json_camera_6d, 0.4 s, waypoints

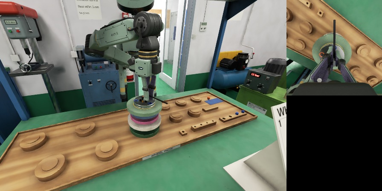R 17 2 511, 1 89 46, -58 38 -72, 4. Base. Camera 418, -1 -89 -45
{"arm": {"position": [0.017, 0.002, 0.511], "rotation": [0.816, 0.259, -0.518, -0.579, 0.380, -0.722], "gripper": 0.004}, "base": [0.000, 0.000, 0.000]}

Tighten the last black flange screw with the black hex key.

{"arm": {"position": [0.012, 0.003, 0.508], "rotation": [0.115, 0.453, -0.884, -0.993, 0.063, -0.097], "gripper": 0.000}, "base": [0.000, 0.000, 0.000]}
